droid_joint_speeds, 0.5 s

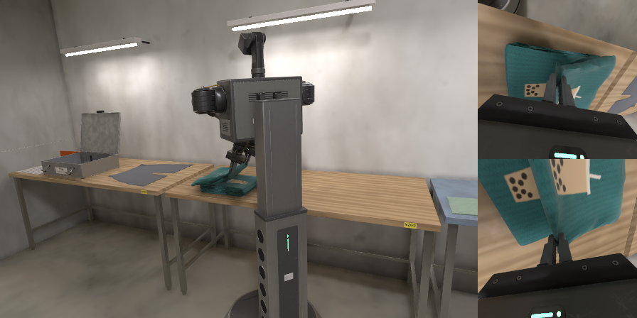R joints 90 20 -132 89 -30 -9 -153, 589 -146 155, 27 23 -94, 70 62 35, 7. L joints 86 -17 -127 89 -72 -14 150, 454 9 154, 27 23 -93, 70 62 36, 7. Torso joints 915. Base. Camera -1243 640 646, 90 -36 -23, -39 -92 -6

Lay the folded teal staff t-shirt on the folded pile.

[-0.12, 0.09, 0.07, 0.03, -0.08, -0.06, -0.10, 0.94, -0.18, -0.02, 0.07, -0.11, -0.05, -0.10, -0.05, 0.94, 0.001, 0.000, 0.000, 0.000]
